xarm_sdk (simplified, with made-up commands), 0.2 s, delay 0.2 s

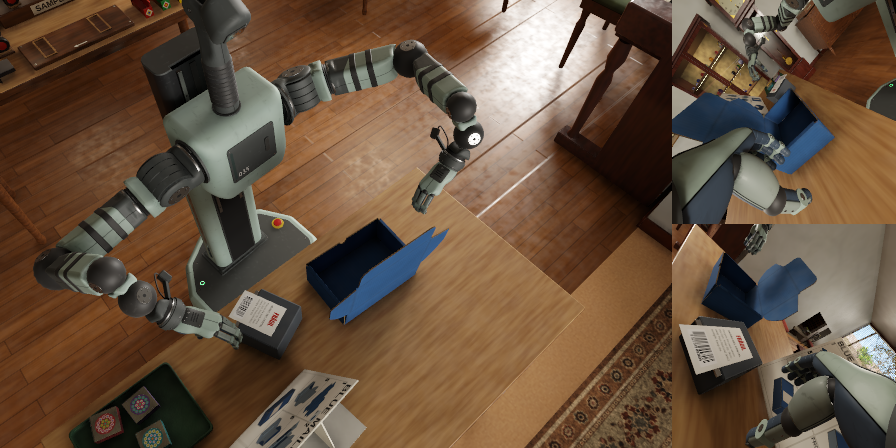R 415 -351 932, 21 6 -98, 76 61 21, 76, tips 13 -5 105, 18 84 106, 3 84 105, -10 84 102. L 493 245 919, 0 -9 -100, -2 100 -9, 44, tips 13 -10 104, 18 -68 105, 4 -67 105, -11 -68 102. Base. Camera 872 -478 2017, -37 39 -84, 71 70 1
right.set_servo_cartesian([414.5, -351.4, 932.1, 168.1, 4.7, 127.8])
right.set_gripper_position(798)
right.move_thumb(12.8, -4.7, 104.7)
right.move_index(18.0, 83.6, 105.6)
right.move_middle(3.0, 83.6, 105.4)
right.move_ring(-10.3, 83.6, 102.3)
left.set_servo_cartesian([493.4, 245.1, 918.9, -175.0, 0.0, -178.6])
left.set_gripper_position(468)
left.move_thumb(12.8, -10.4, 104.2)
left.move_index(17.6, -67.7, 105.1)
left.move_middle(3.6, -67.2, 105.2)
left.move_ring(-10.7, -68.0, 101.6)
base.move(0.0, 0.0, 0.0)

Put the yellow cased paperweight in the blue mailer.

right.set_servo_cartesian([397.7, -435.0, 931.8, 168.5, 5.1, 110.7])
right.set_gripper_position(797)
right.move_thumb(12.9, -4.7, 104.8)
right.move_index(18.0, 83.5, 105.6)
right.move_middle(3.0, 83.7, 105.4)
right.move_ring(-10.3, 84.2, 102.2)
left.set_servo_cartesian([493.5, 245.4, 919.0, -175.0, 0.0, -178.6])
left.set_gripper_position(466)
left.move_thumb(12.8, -9.9, 104.2)
left.move_index(17.7, -67.5, 105.1)
left.move_middle(3.7, -67.1, 105.2)
left.move_ring(-10.6, -68.5, 101.6)
base.move(0.0, 0.2, 0.0)
